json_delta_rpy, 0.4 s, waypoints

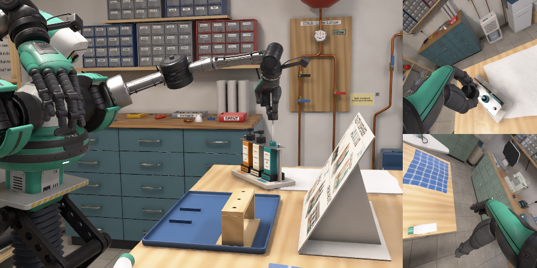R 427 -421 336, 0 0 -100, 91 -43 0, 96, tips 15 -12 123, 21 106 124, 4 106 125, -13 107 122, -28 104 102. L 591 441 240, 2 3 -100, 42 -91 -2, 25, tips 15 -25 124, 23 -64 126, 6 -66 125, -10 -43 56, -22 -42 51. Camera 963 -1091 435, -37 91 -16, 93 38 -2

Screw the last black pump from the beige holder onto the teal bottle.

{"right": {"position": {"x": -0.5, "y": 0.2, "z": 0.3}}, "left": {"position": {"x": -1.6, "y": -1.4, "z": -38.6}, "rotation": {"roll": 0.1, "pitch": -0.2, "yaw": -0.1}, "grip": 0.11, "thumb": {"thumb_x": 1.0, "thumb_y": -17.0, "thumb_z": -4.0}, "index": {"index_x": -1.5, "index_y": 9.8, "index_z": -3.1}, "middle": {"middle_x": 0.0, "middle_y": 7.6, "middle_z": -2.7}, "ring": {"ring_x": -0.1, "ring_y": -0.2, "ring_z": -0.1}, "little": {"little_x": 0.7, "little_y": 0.8, "little_z": 0.6}}}
